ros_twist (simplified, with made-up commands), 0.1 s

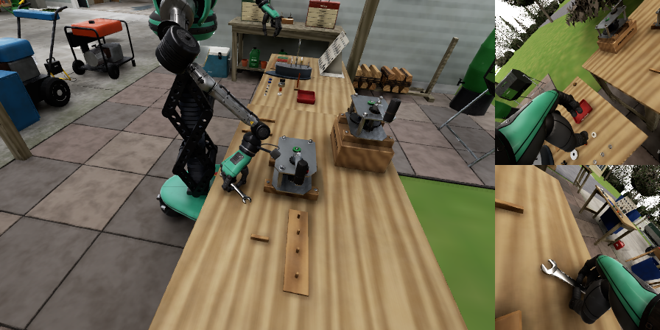R 209 -616 846, 0 0 -100, -82 -57 0, 2, tips 18 34 106, 19 58 107, 7 44 66, -10 41 59, -21 40 54. L 380 252 1173, 0 0 -100, -91 42 0, 36, tips 15 -22 124, 24 -72 125, 7 -73 125, -10 -40 66, -21 -39 60. Base. Camera 206 -1237 1447, 5 78 -62, 100 -2 5

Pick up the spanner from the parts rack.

right_twist: {linear: {x: 0.001, y: 0.001, z: 0.016}, angular: {x: 0.00, y: 0.00, z: 0.00}}
right_gripper: {position: 0.000}
right_thumb: {thumb_x: 0.000, thumb_y: 0.000, thumb_z: 0.000}
right_index: {index_x: 0.000, index_y: 0.000, index_z: 0.000}
right_middle: {middle_x: 0.000, middle_y: 0.000, middle_z: 0.000}
right_ring: {ring_x: 0.000, ring_y: 0.000, ring_z: 0.000}
right_little: {little_x: 0.000, little_y: 0.000, little_z: 0.000}
left_twist: {linear: {x: 0.000, y: 0.000, z: 0.000}, angular: {x: 0.00, y: 0.00, z: 0.00}}
left_gripper: {position: 0.035}
left_thumb: {thumb_x: 0.000, thumb_y: 0.000, thumb_z: 0.000}
left_index: {index_x: 0.000, index_y: 0.000, index_z: 0.000}
left_middle: {middle_x: 0.000, middle_y: 0.000, middle_z: 0.000}
left_ring: {ring_x: 0.000, ring_y: 0.000, ring_z: 0.000}
left_little: {little_x: 0.000, little_y: 0.000, little_z: 0.000}
cmd_vel: {linear: {x: 0.000, y: 0.000}, angular: {z: 0.00}}
